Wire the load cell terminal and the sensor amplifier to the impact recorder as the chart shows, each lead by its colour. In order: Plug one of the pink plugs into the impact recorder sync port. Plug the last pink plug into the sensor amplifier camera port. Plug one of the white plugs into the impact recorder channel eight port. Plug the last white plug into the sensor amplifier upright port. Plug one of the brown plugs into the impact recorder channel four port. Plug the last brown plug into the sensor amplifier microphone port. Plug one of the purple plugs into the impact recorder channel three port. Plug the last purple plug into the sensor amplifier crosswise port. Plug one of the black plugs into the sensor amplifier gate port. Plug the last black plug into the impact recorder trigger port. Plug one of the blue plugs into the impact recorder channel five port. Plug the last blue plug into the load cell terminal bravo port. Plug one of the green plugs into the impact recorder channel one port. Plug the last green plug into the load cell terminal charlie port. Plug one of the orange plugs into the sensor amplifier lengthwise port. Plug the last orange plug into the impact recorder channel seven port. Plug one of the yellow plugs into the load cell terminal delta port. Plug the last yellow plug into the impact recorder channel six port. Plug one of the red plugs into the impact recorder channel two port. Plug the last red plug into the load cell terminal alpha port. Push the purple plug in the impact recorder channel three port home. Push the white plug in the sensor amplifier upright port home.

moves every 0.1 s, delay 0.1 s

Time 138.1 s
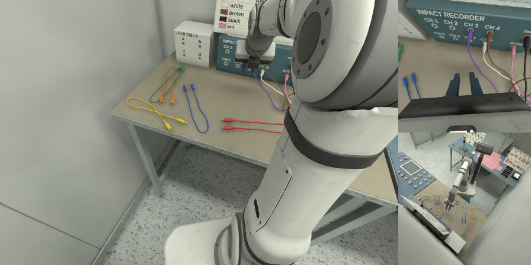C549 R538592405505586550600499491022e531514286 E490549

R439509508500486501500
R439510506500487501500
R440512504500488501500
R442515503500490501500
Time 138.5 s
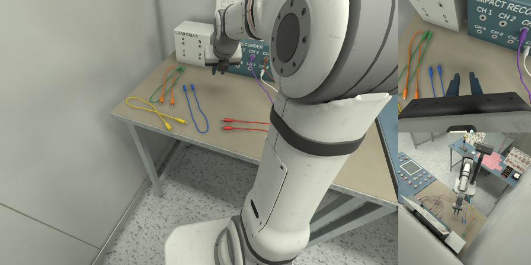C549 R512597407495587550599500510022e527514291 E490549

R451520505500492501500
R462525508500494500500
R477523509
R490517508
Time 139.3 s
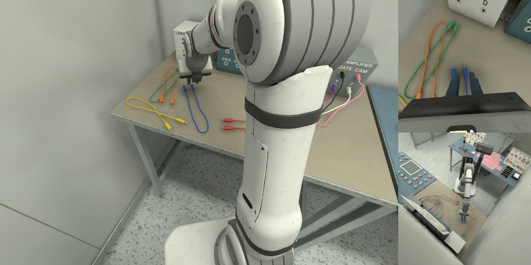C549 R494608411490587549598500519022e522517301 E490549

R500506503
R500513506
R499518506
R499518505
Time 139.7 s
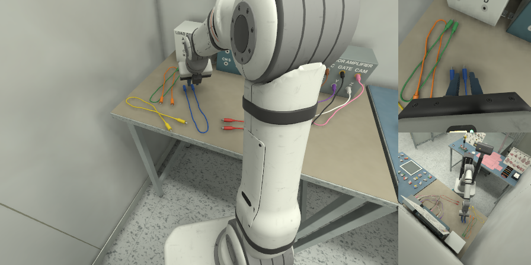C549 R494613413490587549598500519022e521519305 E490549

R499513503
R500509501
R500504500
hold
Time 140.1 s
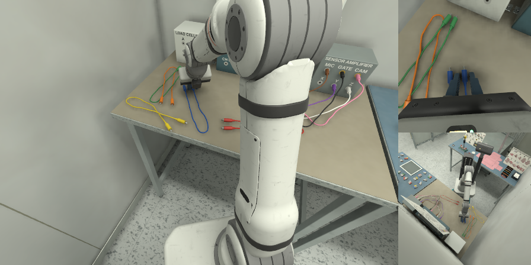C549 R494617414490586549598500519022e521519307 E490549

R500502500500500500478
hold
hold
hold
hold
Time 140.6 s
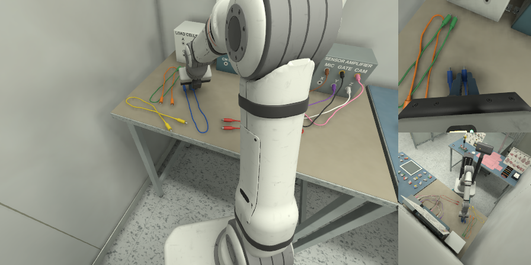C549 R494617414490586550598500519011e521519307 E490549

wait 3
R500494498
R501484496499501500500
R504468495500502500500
R508458497500504500500
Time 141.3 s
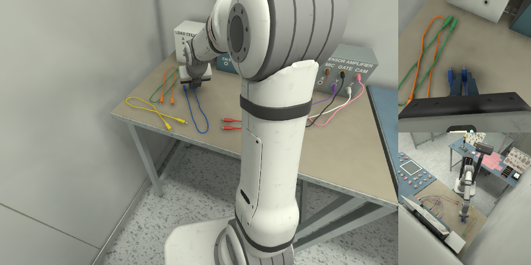C549 R495612413491587549598500518011e522518303 E490549

R520455505500511500500
R531459514500519500500
R538472519501526500500
R541489521501529500500
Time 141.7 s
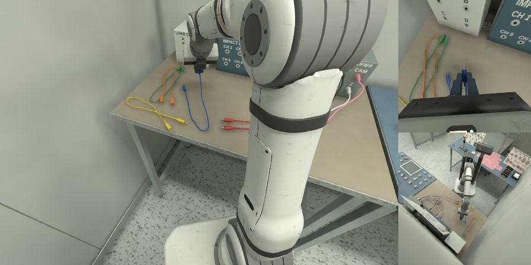C549 R505594416501587550600500497011e524517300 E490549

R539513522501525499500
R534532523501519499500
R526534526501512499500
R520527527500506500500
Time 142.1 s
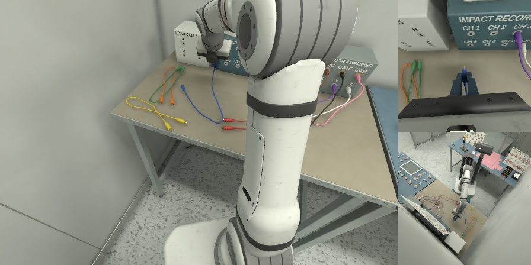C549 R521601426518586548593500464011e524521312 E490549

R513519523500502500500
R508511517
R503504509
hold
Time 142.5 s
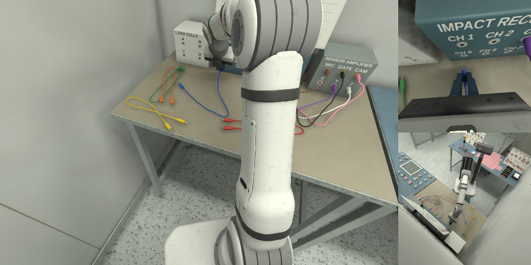C549 R526608435520586547592500461011e524525320 E490549

hold
hold
hold
R504500505
R507499510
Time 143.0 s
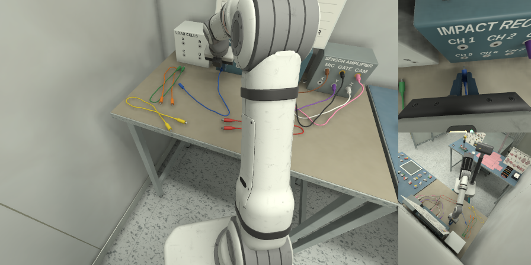C549 R526608435520586547592500462011e525526321 E490549

R508500512
R506500510
R504500509501500500500
R504501509
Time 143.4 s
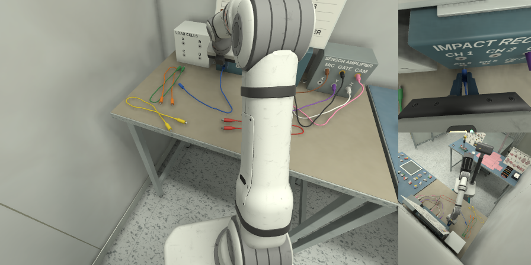C549 R529608440519586547592500462011e525528325 E490549

R505501510
R506502511
R506502511
hold
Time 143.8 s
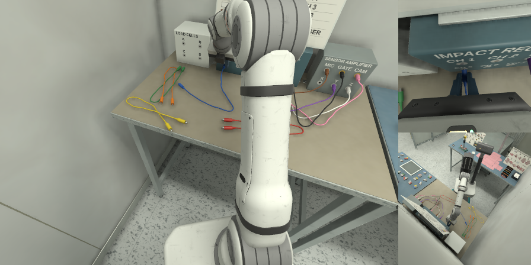C549 R529608442519586546592500462011e526529327 E490549

R503501503
R501500499
hold
R501500498
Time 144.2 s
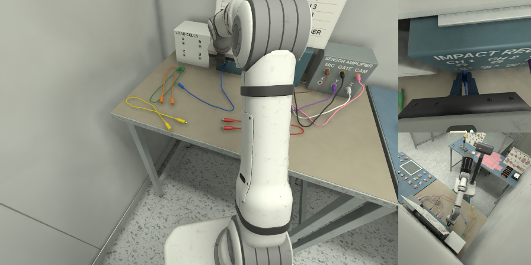C549 R529608441519586548592500462011e526528325 E490549

hold
hold
R502500501
R503501504
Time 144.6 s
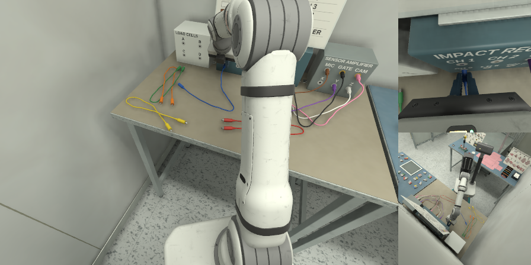C549 R529608441519586548592500462011e526528326 E490549

R504502507
R505502509
R505503509
hold
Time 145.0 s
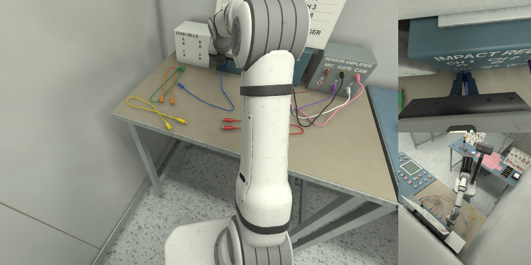C549 R530608442519587546592500462011e526529328 E490549

hold
R503501503
R500500498
R500500497
hold
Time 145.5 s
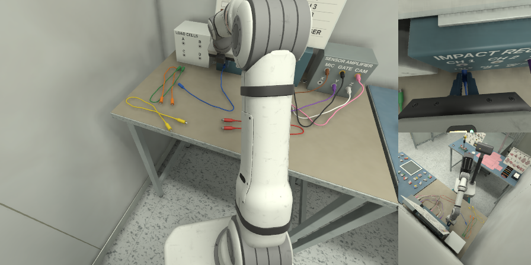C549 R529608441520586548592500462011e525528325 E490549

hold
R501500499
R501501501
R502501503
R503502505
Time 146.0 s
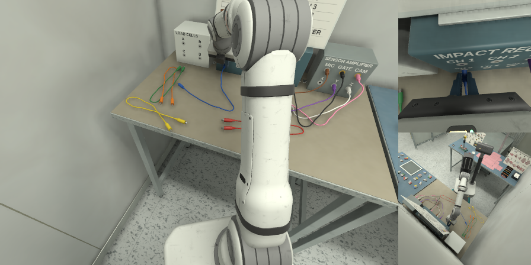C549 R529608442520586548592500462011e526528326 E490549

hold
hold
hold
R503502505501501499512
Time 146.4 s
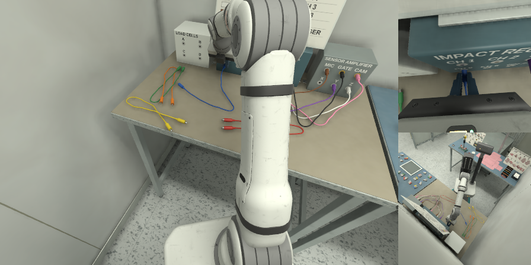C549 R529608442519586547592500462011e526529327 E490549

hold
hold
hold
R498495496
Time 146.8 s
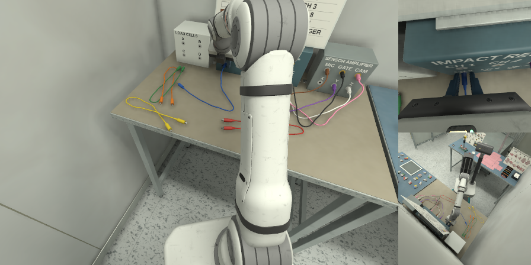C549 R530609443520586547592500461023e526529327 E490549

R497491491
R492482483500498500500
R485474476500496500500
R476470470500490500500
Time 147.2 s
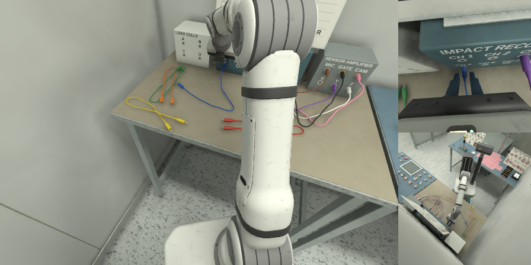C549 R526602436519585548593500464023e525525319 E490549

R467470467499482500500
R463475470499475500500
R461484475499471500500
R463495480499469500500
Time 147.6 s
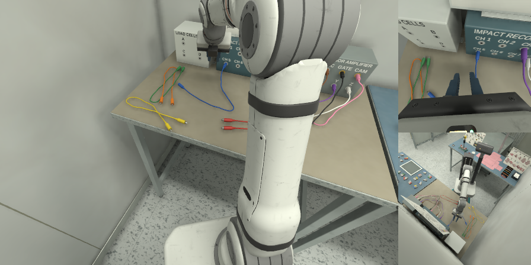C549 R511591424502586551600499497023e525518304 E490549

R466503485499469501500
R466511486499469501500
R463517483499468500500
R462523483499472500500
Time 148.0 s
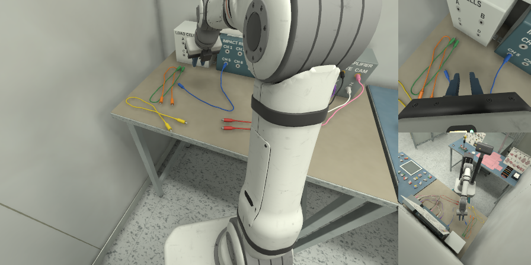C549 R496595416479586546591500543023e524517302 E490549

R465529488500479500500
R474529495500487500500
R485524501499494500500
R494514504
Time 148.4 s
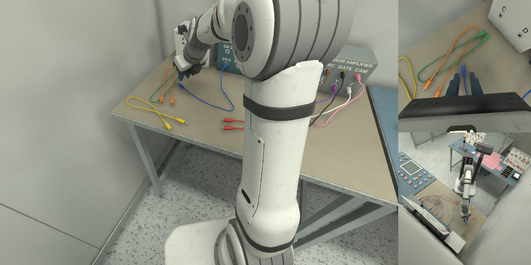C549 R484607414470587540579500561023e522519307 E490549

R498506502
R500500500
hold
hold
R498506502
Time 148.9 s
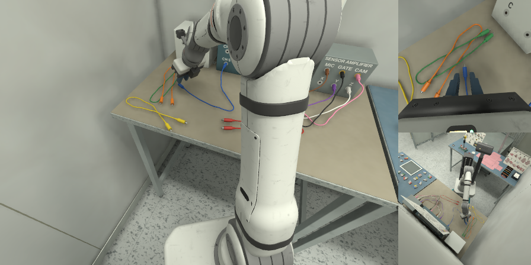C549 R484608414470587539579500561023e521520308 E490549

R497513505
R496518506
R497517504
R498513502
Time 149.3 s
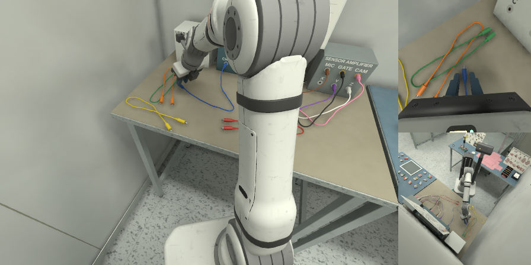C549 R482614416470587539579500561023e520522313 E490549

R499510500
R500505500
hold
R500502500500500500500
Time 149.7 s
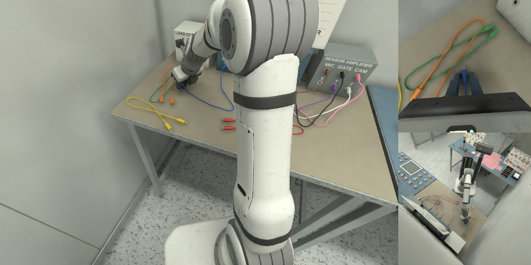C549 R482617417470587539579500561023e520522314 E490549

R500502500500501500477
hold
R500502500500500500500
hold
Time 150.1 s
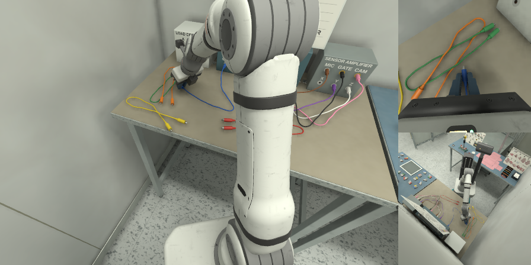C549 R482617416470587540580500560011e520522314 E490549

hold
hold
R502493499
R503483497
R505468497500503500500
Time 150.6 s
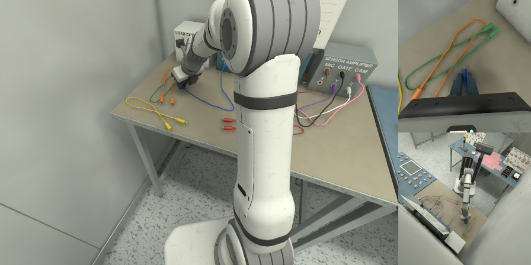C549 R482615416470587540580500561011e520521311 E490549

R507459500500507500500
R508458510500516500500
R509464519500526500500
R508474522500530500500
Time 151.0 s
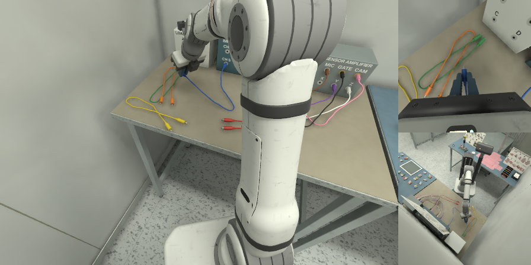C549 R485598419477587545589500545011e521519307 E490549

R508483521500531500500
R508488520501531500500
R508492520501531500500
R510494523501531500500
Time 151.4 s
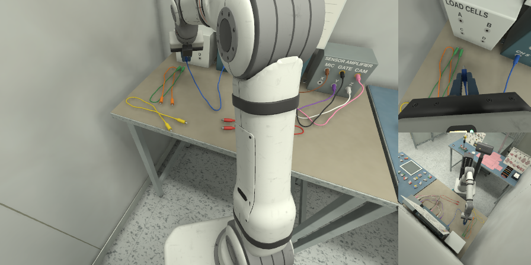C549 R489591428500586550600500501011e517522313 E490549

R511498526500529500500
R512505531500522500500
R514510534501513500500
R512511528501506500500
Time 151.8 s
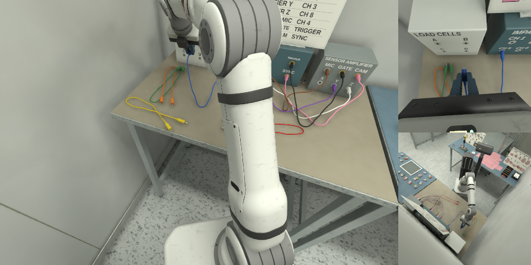C549 R494592440518586547593500464011e512531327 E490549

R508508518
R503503509
R501501503
hold
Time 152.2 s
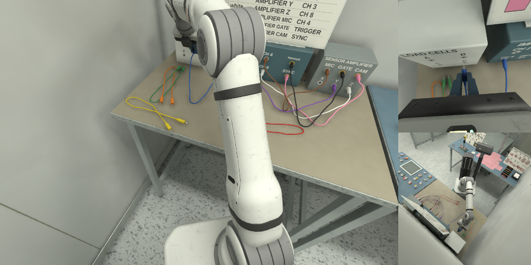C549 R497595447520586547592500461011e512534331 E490549

hold
R504499505
R507498510
R507499511
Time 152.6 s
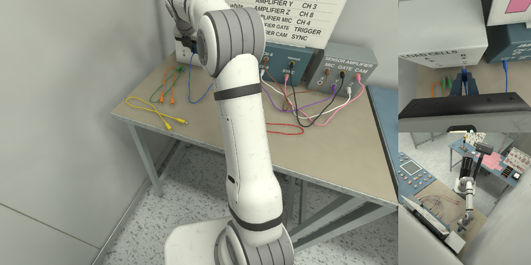C549 R498594449520586547592500461011e513535333 E490549

R505499510
R504499509501500500500
R505501509
R506502511
